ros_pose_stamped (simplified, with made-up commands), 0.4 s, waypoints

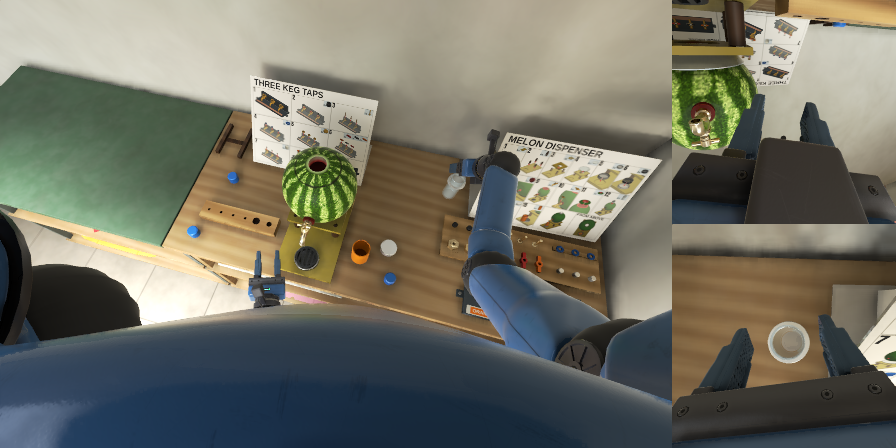R 675 -350 155, 55 4 -84, 7 -100 0, 70. L 338 224 130, 97 19 -12, -17 98 14, 40. Base. Camera 90 5 962, 40 4 -91, 9 -100 0
right_pose: {position: {x: 0.6750, y: -0.3502, z: 0.1547}, orientation: {x: -0.958, y: -0.035, z: -0.285, w: 0.011}}
right_gripper: {position: 0.0696}
left_pose: {position: {x: 0.3378, y: 0.2242, z: 0.1298}, orientation: {x: -0.019, y: 0.749, z: 0.109, w: 0.653}}
left_gripper: {position: 0.0403}
base: {forward: 0.0000, left: 0.0000, turn_left: 0.000}

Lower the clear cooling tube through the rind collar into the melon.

right_pose: {position: {x: 0.6768, y: -0.3482, z: 0.1041}, orientation: {x: -0.958, y: -0.036, z: -0.286, w: 0.009}}
left_pose: {position: {x: 0.3375, y: 0.2245, z: 0.1298}, orientation: {x: -0.019, y: 0.749, z: 0.109, w: 0.653}}
base: {forward: -0.0001, left: 0.0001, turn_left: 0.000}
